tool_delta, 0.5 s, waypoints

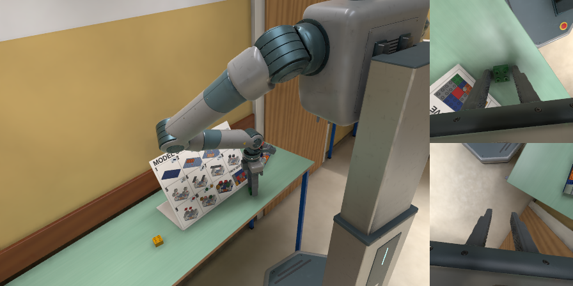R 467 647 1206, 0 100 0, -90 0 44, 39. L 98 832 957, 0 100 0, 22 0 -98, 46. Base. Camera 853, -4 52 85, 100 8 0

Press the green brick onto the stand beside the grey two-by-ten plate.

R500500500500500500499 L500500500500500499475 B500500500
